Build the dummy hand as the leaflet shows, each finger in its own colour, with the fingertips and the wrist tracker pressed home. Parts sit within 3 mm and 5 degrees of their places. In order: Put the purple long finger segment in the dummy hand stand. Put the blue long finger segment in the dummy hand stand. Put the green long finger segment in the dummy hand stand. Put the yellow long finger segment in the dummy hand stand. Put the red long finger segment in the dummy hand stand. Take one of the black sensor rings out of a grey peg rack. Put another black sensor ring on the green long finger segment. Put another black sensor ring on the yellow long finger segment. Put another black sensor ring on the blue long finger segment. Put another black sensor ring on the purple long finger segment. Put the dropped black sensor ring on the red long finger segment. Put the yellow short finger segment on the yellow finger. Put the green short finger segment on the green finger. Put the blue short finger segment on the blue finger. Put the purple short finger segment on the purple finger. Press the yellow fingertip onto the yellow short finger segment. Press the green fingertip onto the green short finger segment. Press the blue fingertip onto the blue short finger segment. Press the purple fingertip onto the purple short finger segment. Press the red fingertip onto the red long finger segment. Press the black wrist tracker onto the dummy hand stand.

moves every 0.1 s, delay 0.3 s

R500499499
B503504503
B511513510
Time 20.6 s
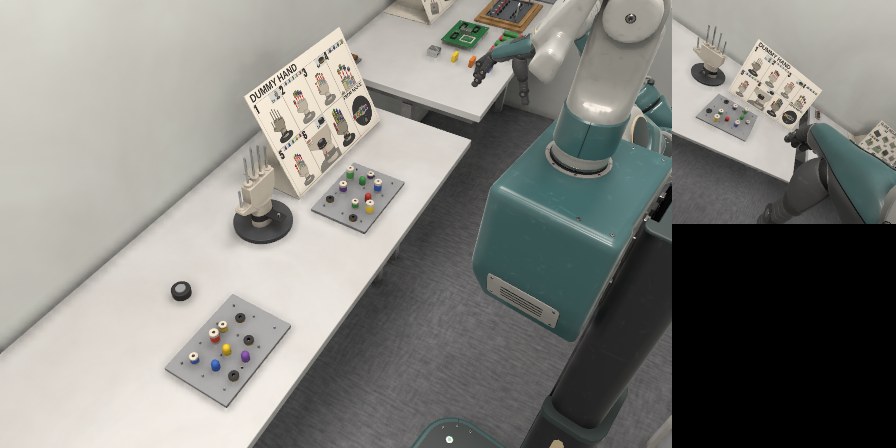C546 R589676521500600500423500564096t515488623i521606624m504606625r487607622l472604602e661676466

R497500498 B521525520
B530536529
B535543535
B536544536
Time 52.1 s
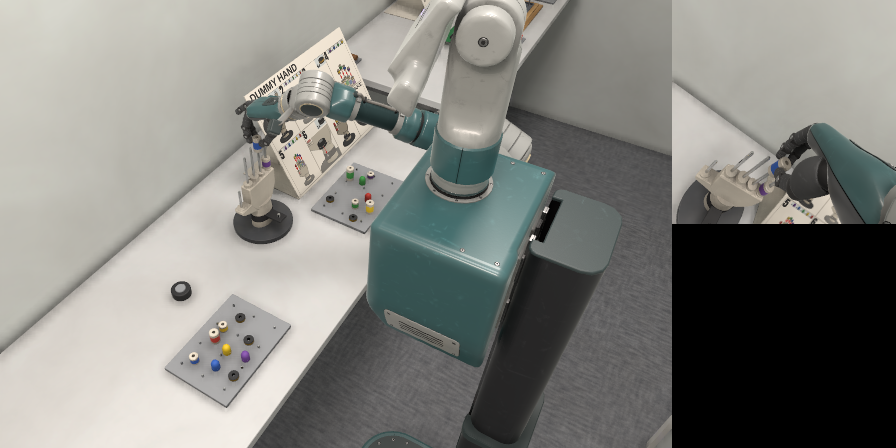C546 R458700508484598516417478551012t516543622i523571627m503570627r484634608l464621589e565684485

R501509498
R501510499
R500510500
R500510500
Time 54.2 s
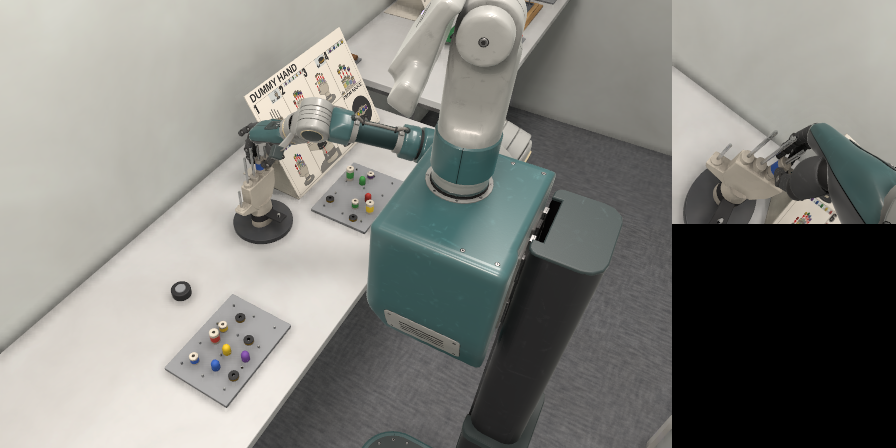C546 R458715508484598516417479551012t516543622i523571627m503570627r484634608l464621589e567689481

Rt499495501i499502500
Rt497494502m501502500
Rt497493502
Rt498494502i499502500m501502500
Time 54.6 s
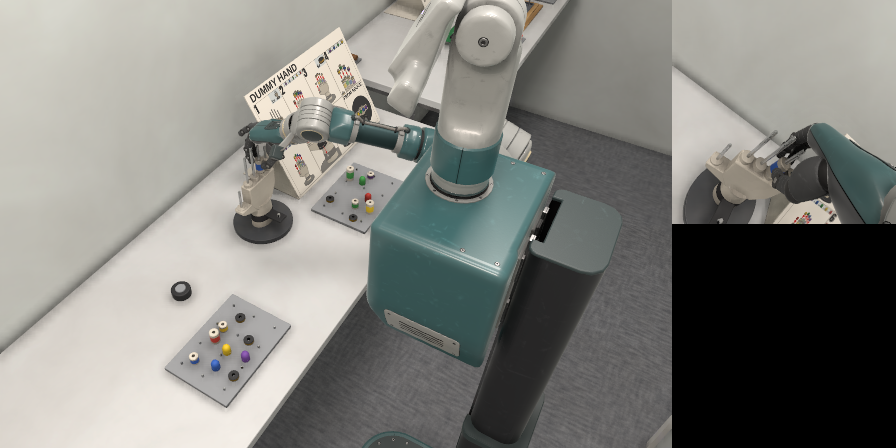C546 R458715508484598516417479551017t520540621i523573627m503572627r484634608l464621589e567689481

Rt499495501
Rt499496501
Rt499496500i500502499m500501499
hold
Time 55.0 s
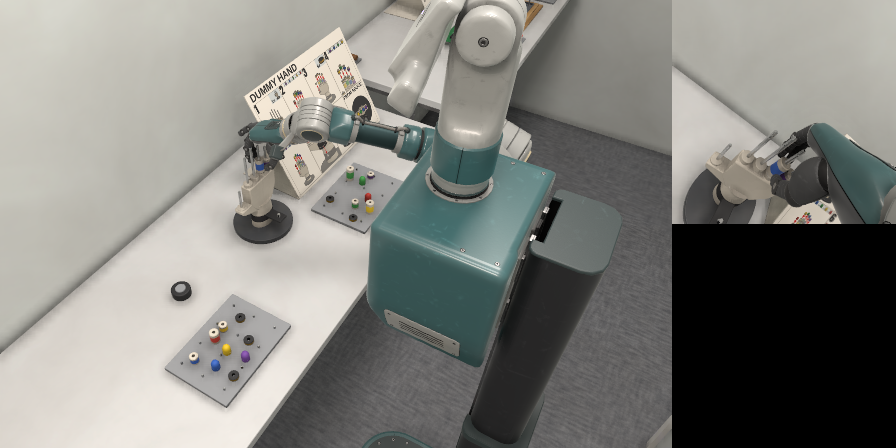C546 R458715508484598516417479551028t517532624i522575627m504575627r484634608l464621589e567689481

R500498498t499494500l500499501
R500496499i500499499m500500499
R499493500l501499501
R499486500i500498500l501499501
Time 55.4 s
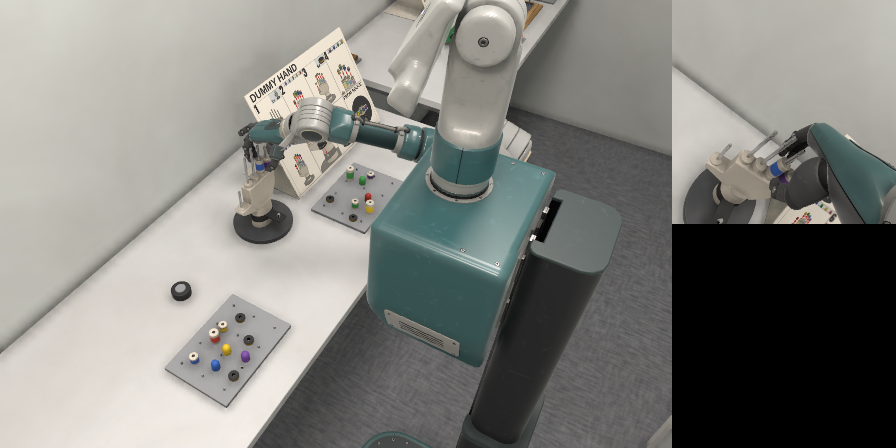C546 R458715508484598516417479551033t516528624i521577626m504576626r484634608l464621589e567689481

R500478498i500499500l501499501
R500470497
R501467497l500499501
R507469502500503500500
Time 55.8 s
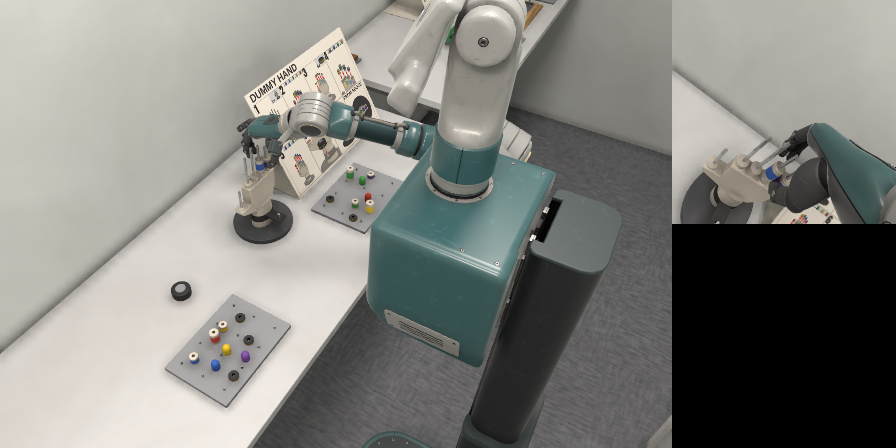C546 R458712509484598515417479551037t516523624i521576625m504575625r484634608l465619590e567688482

R514476508499506500500
R522493513499509500500
R527512516499510500500
R529522518499511500500
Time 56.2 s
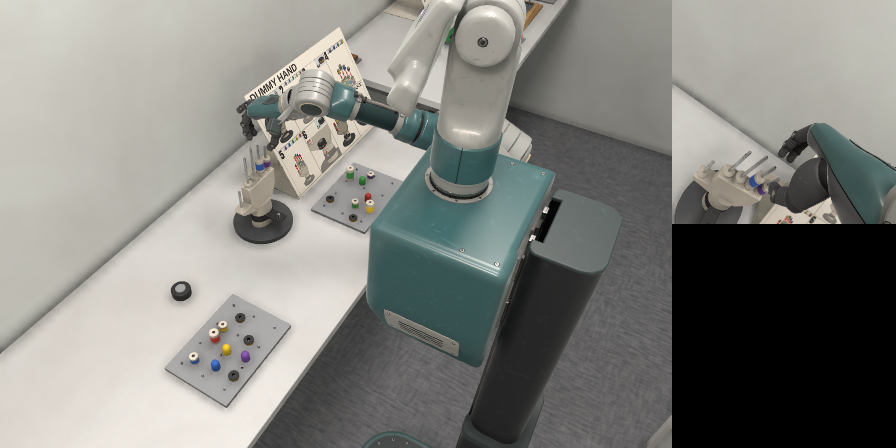C546 R460699509485598516419478554037t516523624i521575626m504575625r484634608l465618591e565684485

R529523519499512500500
R529522518499512500500
R529522517499512500500
R529523518500512500500
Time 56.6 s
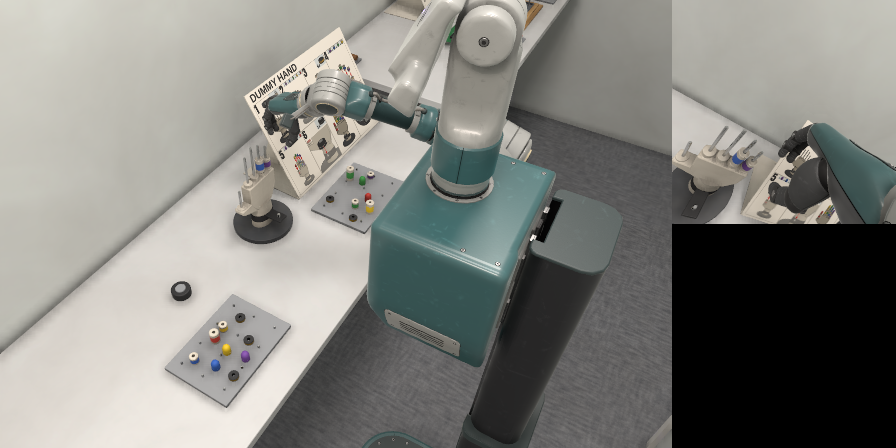C546 R469702516487598516426479564037t516523624i521575626m504575625r484634608l465618592e574683484

R528523518500512500500
R528523518499511500500
R529523518499511500500
R529522517500512500500
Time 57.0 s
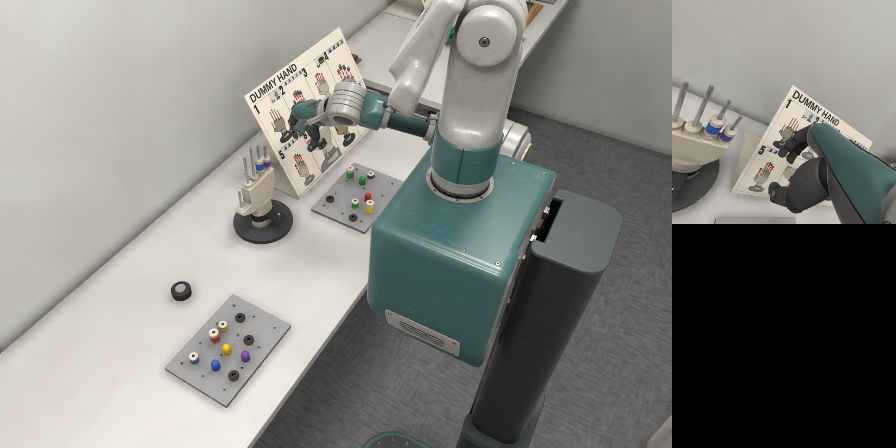C546 R483713526489598517441480578037t516523624i521575626m504575625r484634608l465618592e583684480

R529521517500512500500
R528522517499512500500e509503492
R527523517499511500500
R525526516499510500500
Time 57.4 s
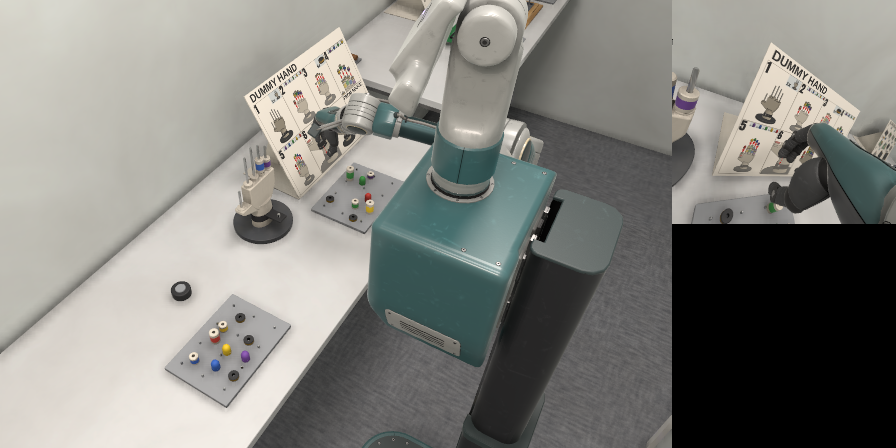C546 R496723534492598517455481587037t516523624i521575626m504575625r484634608l465618592e589686476

R522529513499509500500
R515531508500507499500
R509532504
R504527501501502500500
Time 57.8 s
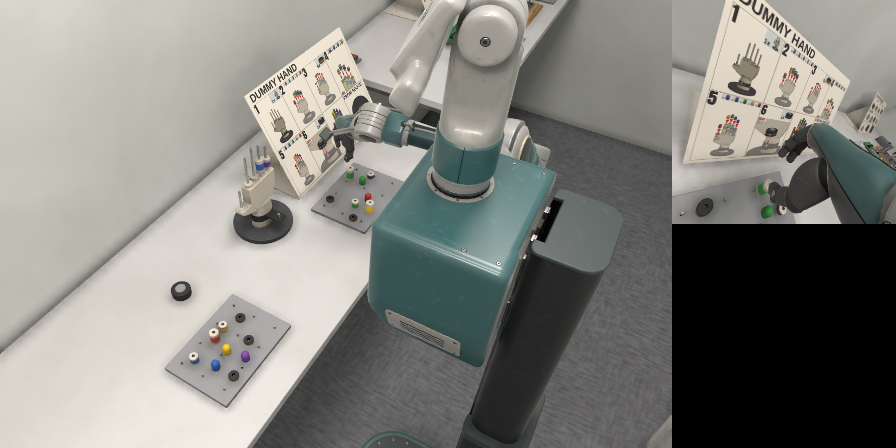C546 R507734541494599516469483594037t516523624i521575626m504575625r484634608l465618592e591688472

R501521499
R499515498
R499511499
R499508499
